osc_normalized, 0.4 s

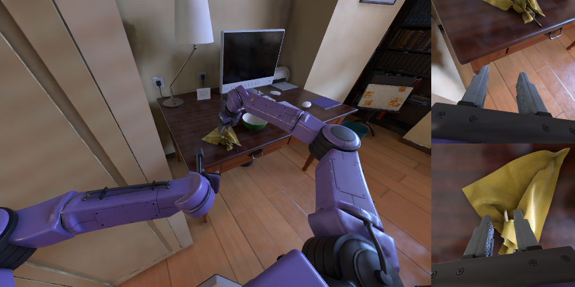R 653 -348 88, 40 6 -91, 14 -99 0, 34. L 430 -165 78, 62 -45 -64, -59 -81 0, 44. Camera 126 -38 504, 68 -34 -65, -45 -89 0

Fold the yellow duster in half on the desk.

[0.098, 0.001, -0.197, -0.015, 0.089, -0.053, 0.60, 0.000, 0.000, 0.000, 0.000, 0.000, 0.000, 0.06]
